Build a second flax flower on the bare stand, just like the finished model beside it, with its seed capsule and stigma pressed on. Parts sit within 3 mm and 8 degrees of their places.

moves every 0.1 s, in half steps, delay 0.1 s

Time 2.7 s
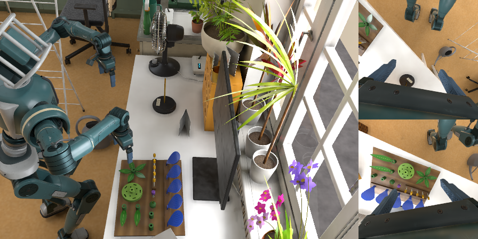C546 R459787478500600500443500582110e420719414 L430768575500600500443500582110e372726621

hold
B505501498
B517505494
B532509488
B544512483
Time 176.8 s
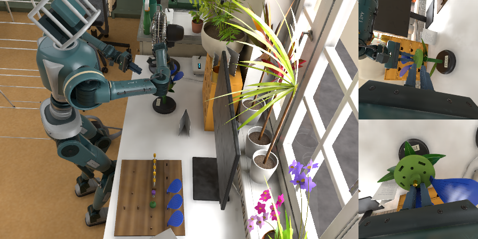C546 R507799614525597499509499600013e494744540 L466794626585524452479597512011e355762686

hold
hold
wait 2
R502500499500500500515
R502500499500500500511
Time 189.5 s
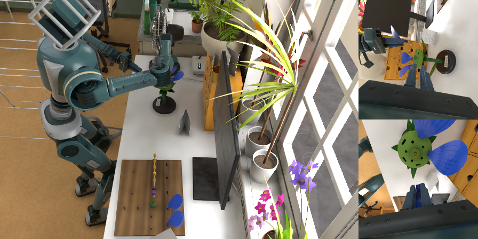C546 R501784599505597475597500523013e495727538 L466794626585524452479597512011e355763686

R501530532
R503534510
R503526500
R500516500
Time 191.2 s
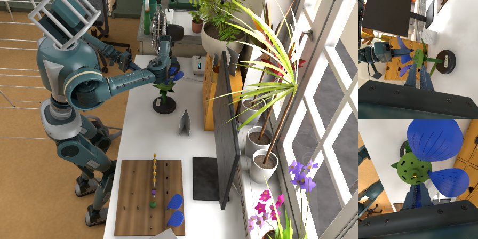C546 R501792607506597476598499522013e491732547 L466794626585524452479597512011e355763686

R500508503498494501500
R500510503
R500510500
R502508499
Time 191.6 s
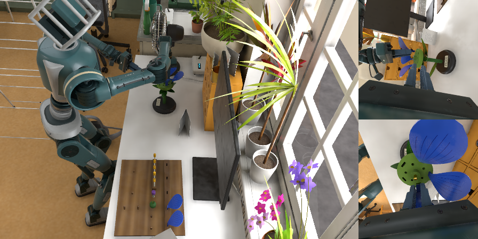C546 R501794607507597475597500524013e491733548 L466794626585524452479597512011e355763686

R502506499
R502504499
R500504500
R500504500
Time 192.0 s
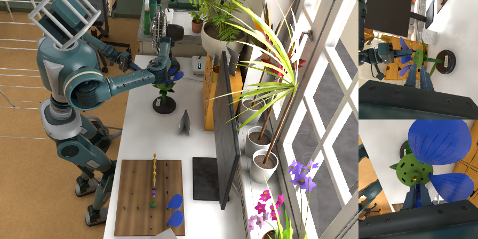C546 R501795607506597475597500524013e491734548 L466794626585524452479597512011e355763686

R500504500
hold
R500502500
hold
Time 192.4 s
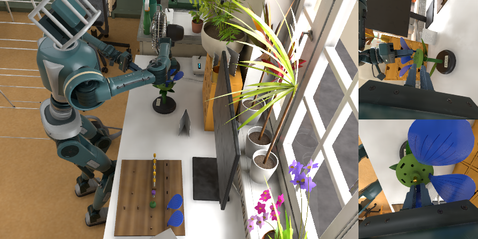C546 R501796607507597475597500524013e491734548 L466794626585524452479597512011e355763686

hold
R500502500
hold
R500504500
R500506500
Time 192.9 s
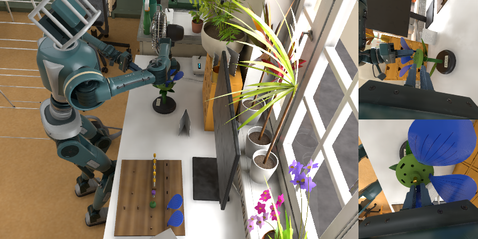C546 R501796607507597475597500524013e491734548 L466794626585524452479597512011e355763686

R500506500
R500506500
R500508500
R500508500
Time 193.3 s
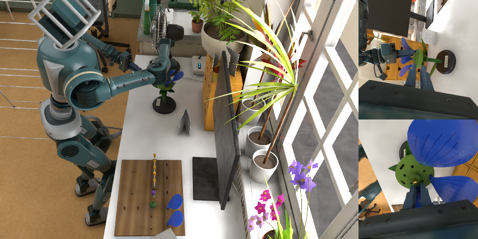C546 R501797607507597475597500524013e491735548 L466794626585524452479597512011e355763686

R500508500
R500508500
R499508498
R497506500
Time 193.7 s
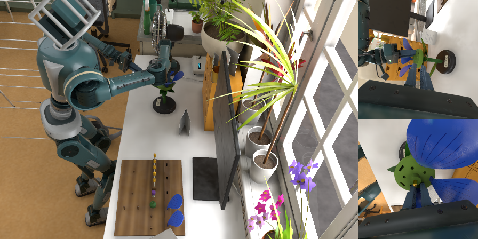C546 R501799607507597475597500524013e491736548 L466794626585524452479597512011e355763686

hold
hold
R500500500
hold
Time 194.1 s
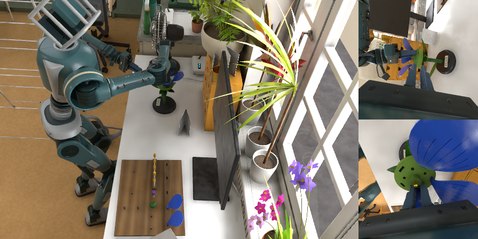C546 R501800607507597475597499524013e491736548 L466794626585524452479597512011e355763686

hold
hold
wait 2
R502502499500500500514
R502502499502500499511
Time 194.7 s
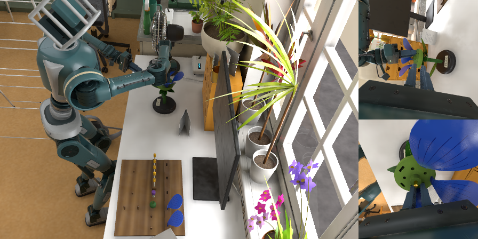C546 R501799607507597475597500524013e491736548 L466794626585524452479597512011e355763686

hold
hold
hold
hold
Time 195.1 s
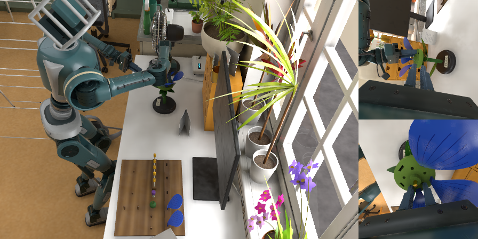C546 R501800607507597476597499524024e491736547 L466794626585524452479597512011e355763686

R498494501
R498486504
R498476507
R498466507
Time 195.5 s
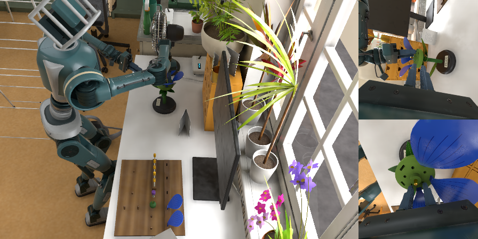C546 R501798607507597476597499524024e491735548 L466794626585524452479597512011e355763686

R497450510
R496438511
R498426507500498503500
R500422493500494503500
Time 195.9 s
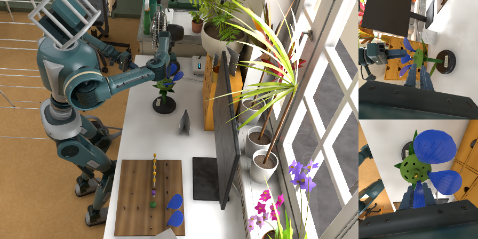C546 R500786609507597476597499525024e490730549 L466794626585524452479597512011e355763686

R498446457500486500500
R496476421502476499500e533462413
R498496404503472500500
R497508402502470503500
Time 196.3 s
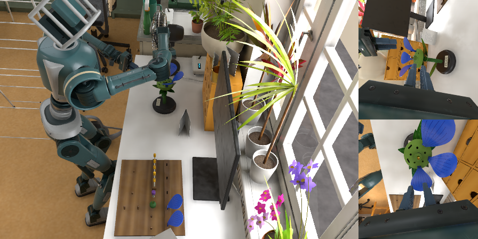C546 R500776598510597478593499537024e494722539 L466794626585524452479597512011e355763686

R495514404500470503500
R496516401500470503500e511498394
R499518398501470502500
R500518400501470502500
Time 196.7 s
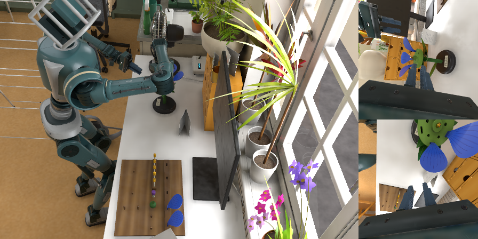C546 R499779577514597482582499557024e498721516 L466794626584524452479597512011e355763686

R500520403500472503500
R502524406500474503500
R505528406500474503500
R505530406500474503500
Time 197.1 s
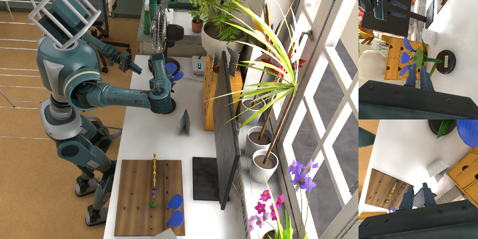C546 R500783555516598486568500574024e496724492 L466794626585524452479597512011e355763686

R502528406501474502500
R499528406501474502500
R500528410501474502500
R501530414498474501500
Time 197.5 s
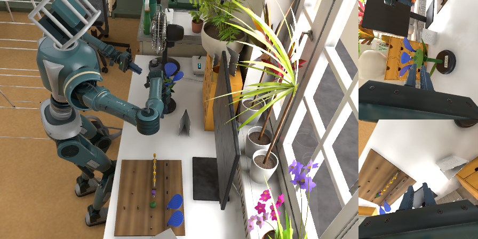C546 R500790535517598490552499586024e486729469 L466794626584524452479597512011e355763686

R502532409498474501500
R504530405500474503500
R502528406501474502500
R501530407500474500500
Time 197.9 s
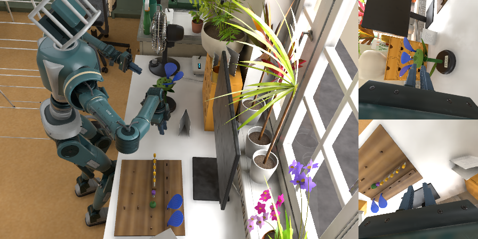C546 R501796515517598494533500594024e469734451 L466794626584524452479597512011e355763686

R499530408498474501500
R498528407498474501500
R501526407501476502500e410510470
R503524408501478502500
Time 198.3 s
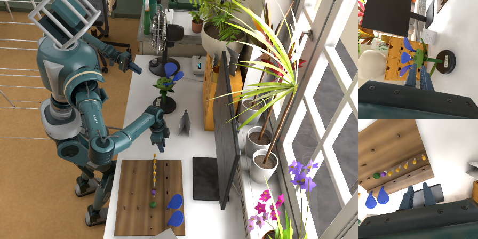C546 R501803494517598498515500599024e447737439 L466794626584524452479597512011e355763686

R505526404498484501500e429506485
R505526404497490500500
R508528404500492500500
R508528407500492500500e462502496
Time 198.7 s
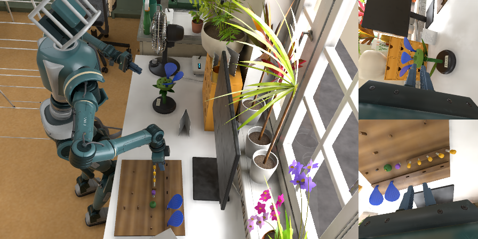C546 R502808476517599499504500600024e431738435 L466794626585524452479597512011e355763686

R506530408500494500500
R506530411500494500500
R507532420e490504500
R509538426499496498500
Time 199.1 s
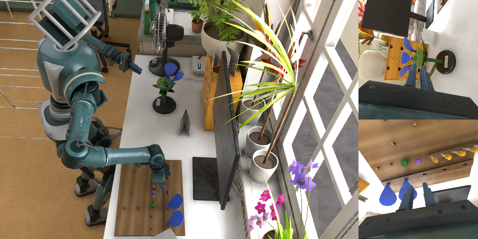C546 R503815454517599501499499600024e425738435 L466794626585524452479597512011e355764686

R508544444499496498500
R507550462
R505546484
R502538496e520508503
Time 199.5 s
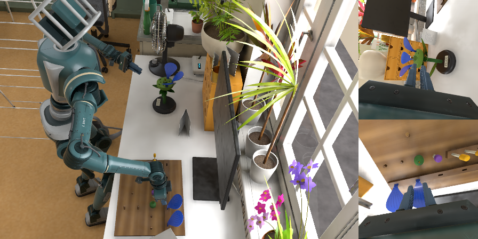C546 R505825443517599501497499600024e427739435 L466794626585524452479597512011e355764686

R501528502
R503518500
R500510500
hold
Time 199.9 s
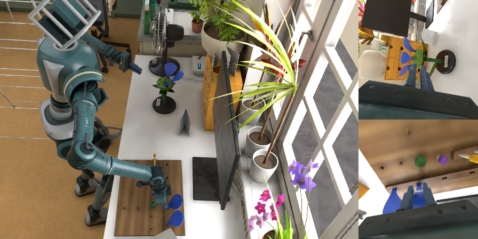C546 R505831443517599501497500600024e430740435 L466794626585524452479597512011e355763686

hold
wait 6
R503504500
R504510499
R506516501
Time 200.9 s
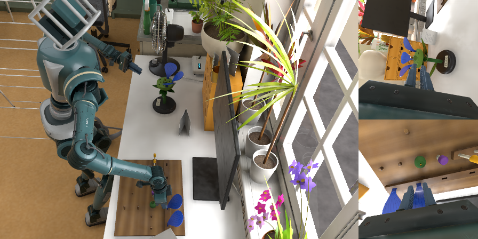C546 R506831443517599501497500600024e431740436 L466794626585524452479597512011e355763686

R503520500
R503522500e522492503
R502520503
R502516503
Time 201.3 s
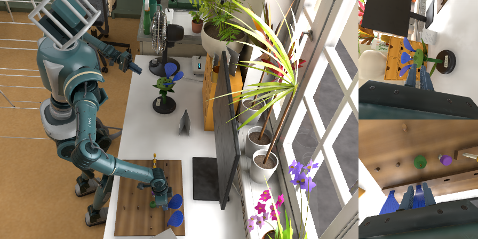C546 R506835443517599501497500600024e435739436 L466794626585524452479597512011e355763686

R501510502e514492502
hold
hold
hold
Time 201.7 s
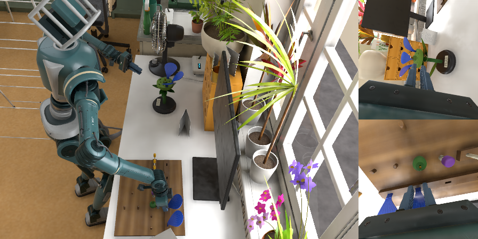C546 R507838443517599501497500600024e438738437 L466794626585524452479597512011e355763686

R500500497500500500493
hold
R500500497500500500493e506494501
R502500499500500500493
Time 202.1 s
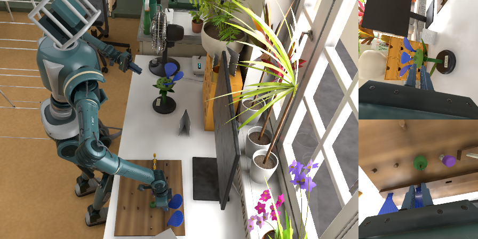C546 R507838443517599501497500600016e438738437 L466794626585524452479597512011e355763686

R502500499
R502500499500500500495
hold
R502500499500500500495
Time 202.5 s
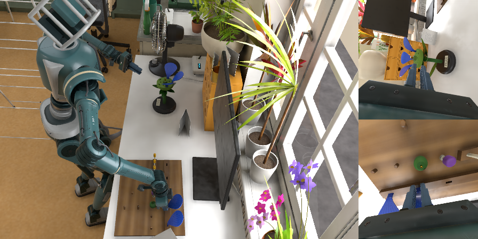C546 R507838443517599501497500600013e438737437 L466794626585524452479597512011e355763686

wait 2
R502498499
R502496499
R502492499
R503488498
R503484500
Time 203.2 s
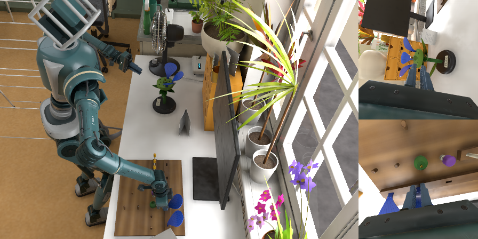C546 R507837443516599501497499600013e438737437 L466794626585524452479597512011e355763686

R502482499
R500484500
R497488500
R499490498
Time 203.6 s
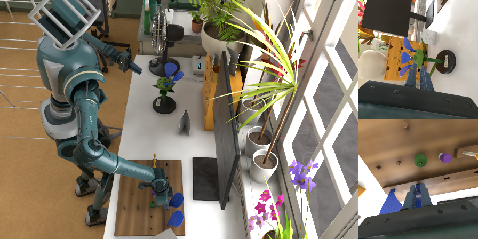C546 R507833443517599501497500600013e436737436 L466794626585524452479597512011e355763686

R500494500
hold
hold
R498494501
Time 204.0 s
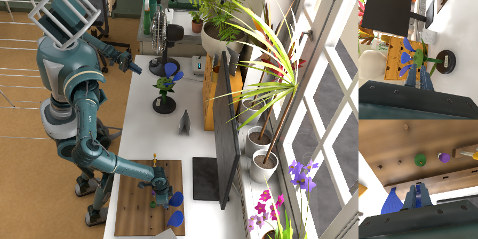C546 R507832442517599501497500600013e435736436 L466794626585524452479597512011e355763686

R498484501
R498474501
R498464501
R501452504500502500500
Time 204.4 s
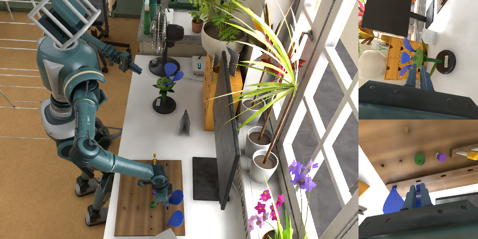C546 R507828443517599501497500600013e433736436 L466794626585524452479597512011e355763686

R501444514500508500500e476498498
R499446536500518500500
R498454554500526500500
R496464565500532500500
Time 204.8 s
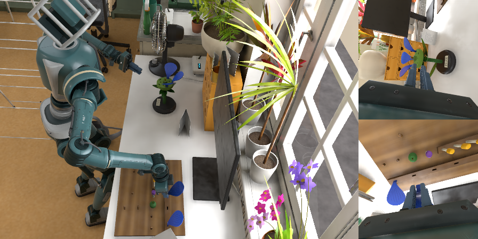C546 R507817447517598500504500600013e428735435 L466794626585524452479597512011e355762686

R497470572499534498500e510502500
R496472575499534498500
R496470575502536499500
R495470574502536499500
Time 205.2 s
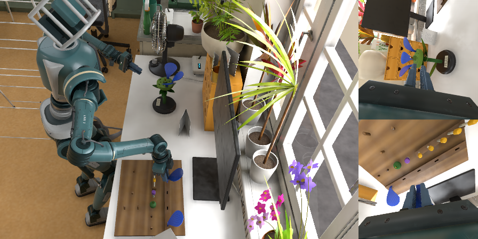C546 R506810462518598494528500596013e430735435 L466794626585524452479597512011e355763686

R492472573500536500500
R492472573500534500500e546510508
R492470576500534500500
R492468576500536500500
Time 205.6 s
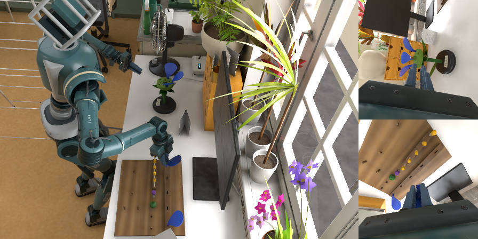C546 R504803480516598489555500583013e438735437 L466794626585524452479597512011e355763686

R492468573499536498500
R493470570499536498500
R493472570500536500500
R491472572500534500500
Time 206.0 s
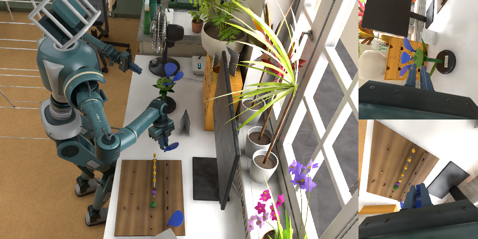C546 R502796496513598485576500565013e452736441 L466794626585524452479597512011e355763686

R491474572500534500500
R493476570500536500500
R493480568500536500500e568490551
R496484565499536498500
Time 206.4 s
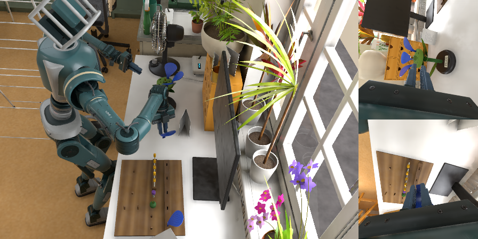C546 R500790511509598481590500543013e468736450 L466794626585524452479597512011e355763686

R497486562499536498500
R494484562500534500500
R492480563500534500500e549486558
R492480566500536500500 Le500502503
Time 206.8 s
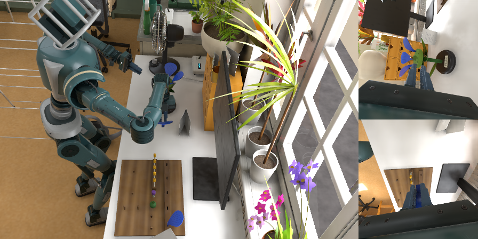C546 R499786525504598479598500518013e481734462 L466794626585524452479597512011e355763686

R492482563500536500500e539488563
R495482564500534500500
R496480568500534500500
R495484566498534501500
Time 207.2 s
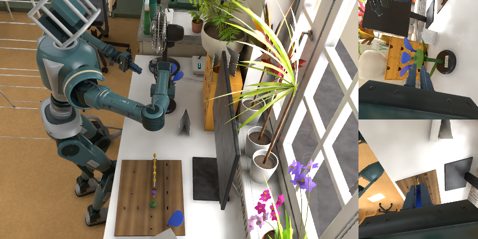C546 R497782540498598478600500491013e490731476 L466794626585524452479597512011e355762686

R496480568498536501500e525484566
R495480566500536500500e518468564
R496482565499534498500
R497482567500534500500e512478563
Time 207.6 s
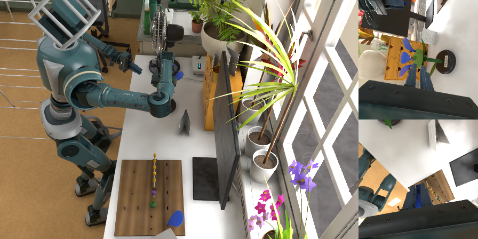C546 R496778554492597478594500465013e496727491 L466794626585524452479597512011e355763686

R497482570500534500500
R497484570500536500500
R494484569500534500500
R492486573500534500500
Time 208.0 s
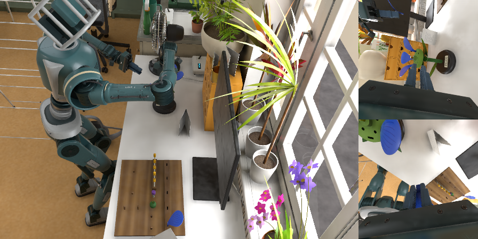C546 R495774570486597480581500441013e498724505 L466794626585524452479597512011e355763686

R493490580500534500500
R493496588500530500500
R496500595500524500500
R500506597500520500500
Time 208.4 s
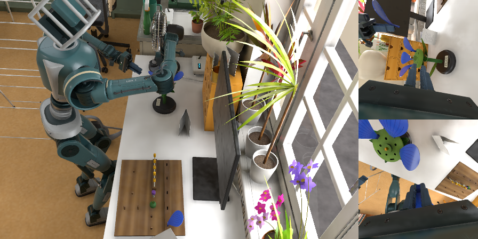C546 R494772589481597484565500424013e498723520 L466794626585524452479597512011e355763686

R504512592500518500500
R503532580500516500500
R502550563502512499500
R499560536502506499500
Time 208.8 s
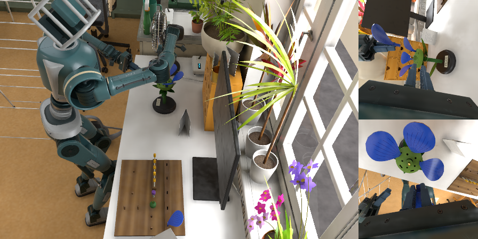C546 R494777608479597486554499416013e494725540 L466794626585524452479597512011e355763686

R500562513
R498552501
R499542498
R499528498
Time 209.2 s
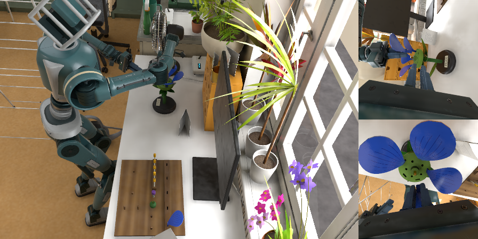C546 R494789611479597487553500415013e493732544 L466794626585524452479597512011e355763686

R499518498
hold
hold
hold
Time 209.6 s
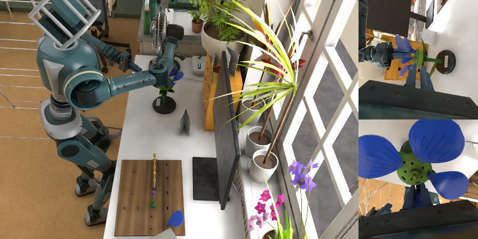C546 R493793611479597487553500415013e493734544 L466794626585524452479597512011e355763686

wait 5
R500502500
R498506501500502500500
R497508502
R498508501
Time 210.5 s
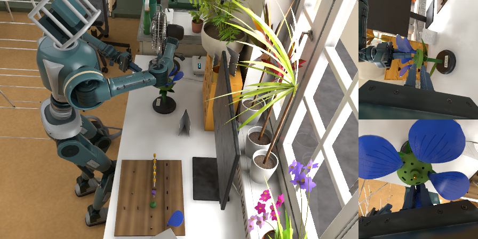C546 R493793611479597487552500415013e493734544 L466794626585524452479597512011e355763686

R500508500
R500508500
R498506501
R498504501
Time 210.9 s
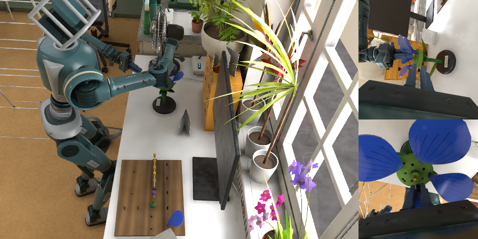C546 R493795611479597487552500415013e493735545 L466794626585524452479597512011e355763686

R500504500
R499504498
hold
R500502500
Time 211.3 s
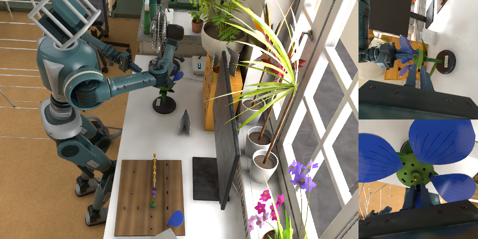C546 R493796611479597487552500415013e493735545 L466794626585524452479597512011e355763686

hold
R500504500
hold
R500504503
